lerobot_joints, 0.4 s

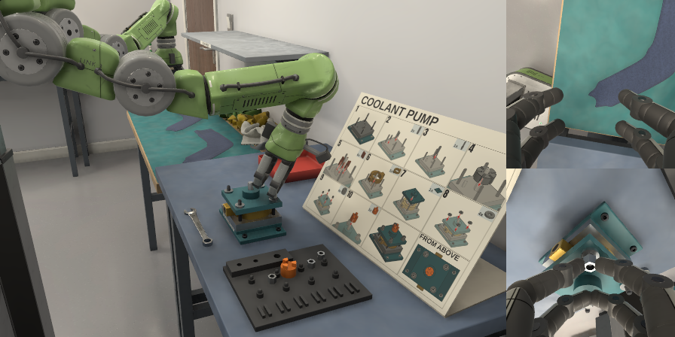R joints -8 17 40 37 137 145 -107, 512 -77 97, -33 18 -93, -49 -87 0, 7, tips 18 -12 146, 18 12 145, -18 5 143, -18 -6 142. L joints 59 -12 68 57 120 148 -97, 296 561 170, 0 0 -100, 92 39 0, 55, tips 19 35 146, 18 -36 146, -18 -35 147, -18 35 146. Torso joints 842. Base. Camera 369 -899 481, 13 92 -38, 99 -14 -1
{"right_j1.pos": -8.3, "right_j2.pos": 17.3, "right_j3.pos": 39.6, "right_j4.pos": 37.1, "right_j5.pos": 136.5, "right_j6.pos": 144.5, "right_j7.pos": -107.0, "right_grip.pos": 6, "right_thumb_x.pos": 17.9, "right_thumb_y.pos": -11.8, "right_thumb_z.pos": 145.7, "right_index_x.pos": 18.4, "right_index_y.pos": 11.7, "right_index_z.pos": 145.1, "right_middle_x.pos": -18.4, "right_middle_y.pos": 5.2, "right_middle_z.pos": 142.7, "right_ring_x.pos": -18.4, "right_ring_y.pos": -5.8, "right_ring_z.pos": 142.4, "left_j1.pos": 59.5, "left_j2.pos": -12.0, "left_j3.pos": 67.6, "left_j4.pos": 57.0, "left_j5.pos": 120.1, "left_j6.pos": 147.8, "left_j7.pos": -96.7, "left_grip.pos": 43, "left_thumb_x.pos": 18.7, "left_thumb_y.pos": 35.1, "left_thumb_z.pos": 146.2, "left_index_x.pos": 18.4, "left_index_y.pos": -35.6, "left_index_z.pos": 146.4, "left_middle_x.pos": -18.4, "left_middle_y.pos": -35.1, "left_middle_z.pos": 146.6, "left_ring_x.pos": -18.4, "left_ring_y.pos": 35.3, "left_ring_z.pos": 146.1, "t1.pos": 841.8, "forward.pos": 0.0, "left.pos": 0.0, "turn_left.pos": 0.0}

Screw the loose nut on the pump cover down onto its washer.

{"right_j1.pos": -4.1, "right_j2.pos": 6.7, "right_j3.pos": 31.5, "right_j4.pos": 66.0, "right_j5.pos": 154.2, "right_j6.pos": 132.4, "right_j7.pos": -47.4, "right_grip.pos": 0, "right_thumb_x.pos": 18.1, "right_thumb_y.pos": 3.0, "right_thumb_z.pos": 138.4, "right_index_x.pos": 18.4, "right_index_y.pos": -7.3, "right_index_z.pos": 136.3, "right_middle_x.pos": -18.4, "right_middle_y.pos": -8.5, "right_middle_z.pos": 135.4, "right_ring_x.pos": -18.4, "right_ring_y.pos": 7.0, "right_ring_z.pos": 136.9, "left_j1.pos": 59.5, "left_j2.pos": -12.0, "left_j3.pos": 67.6, "left_j4.pos": 57.1, "left_j5.pos": 120.1, "left_j6.pos": 147.7, "left_j7.pos": -96.6, "left_grip.pos": 43, "left_thumb_x.pos": 18.7, "left_thumb_y.pos": 34.9, "left_thumb_z.pos": 146.2, "left_index_x.pos": 18.4, "left_index_y.pos": -36.2, "left_index_z.pos": 146.3, "left_middle_x.pos": -18.4, "left_middle_y.pos": -34.9, "left_middle_z.pos": 146.6, "left_ring_x.pos": -18.4, "left_ring_y.pos": 35.4, "left_ring_z.pos": 146.2, "t1.pos": 841.9, "forward.pos": 0.1, "left.pos": -0.1, "turn_left.pos": 0.0}
